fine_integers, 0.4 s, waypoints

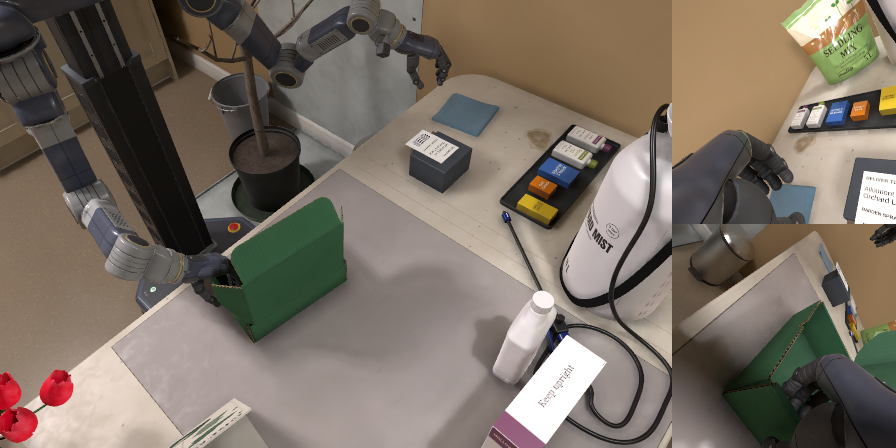R 499 -165 803, 34 0 -94, 1 100 0, 31, tips 15 24 125, 21 70 126, 4 69 125, -13 70 121, -28 71 109. L 518 512 974, 16 16 -97, -70 -67 -23, 31, tips 15 -24 125, 21 -69 126, 4 -70 126, -12 -70 121, -27 -72 109. Base. Camera 1114 -391 1719, -47 44 -76, 73 68 -6
49948,-16465,80263,139,27913,31,3055,1497,2403,12467,2108,6988,12572,397,6929,12548,-1273,6959,12134,-2810,7132,10913,51779,51167,97425,-26939,11469,-1308,3050,1487,-2413,12458,2069,-6929,12575,352,-6998,12579,-1220,-7025,12136,-2739,-7234,10925,0,0,0

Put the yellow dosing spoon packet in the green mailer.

49962,-16619,83110,139,27913,29,3082,1492,2415,12468,2108,7019,12570,400,6938,12545,-1281,6990,12130,-2818,7164,10914,51781,51160,97432,-26944,11471,-1310,3042,1491,-2334,12450,2066,-6924,12576,353,-7003,12576,-1280,-6974,12188,-2687,-7217,10926,10,21,-1
